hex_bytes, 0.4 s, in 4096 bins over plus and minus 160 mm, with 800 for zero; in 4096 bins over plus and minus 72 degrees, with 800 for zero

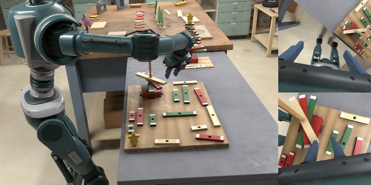R 109 568 1238, -24 88 41, 88 1 48, 36. L -125 278 1481, 0 100 0, 44 0 -90, 110. Base. Camera 708, -3 47 88, 100 7 0

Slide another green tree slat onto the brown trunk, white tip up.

6889658F172285E982AC6800800800800800800000800800800
